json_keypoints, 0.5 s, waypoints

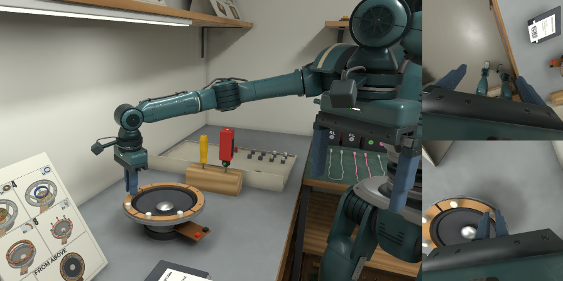R 570 -462 113, 0 -4 -100, 11 -99 4, 13. L 457 120 336, 0 0 -100, 0 -100 0, 110. Base. Camera 852 353 524, -53 -79 -30, -83 55 2
{"right": {"points": [570.0, -457.8, 232.6, 568.4, -446.0, 112.1, 572.1, -478.4, 113.3]}, "left": {"points": [456.8, 119.9, 455.7, 456.8, 54.9, 335.7, 456.9, 184.9, 335.7]}, "base": [0.0, 0.0, 0.000]}

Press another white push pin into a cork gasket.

{"right": {"points": [569.4, -457.2, 232.6, 566.9, -438.0, 111.8, 572.2, -485.3, 113.6]}, "left": {"points": [456.7, 120.0, 455.5, 456.7, 55.0, 335.5, 456.8, 185.0, 335.5]}}
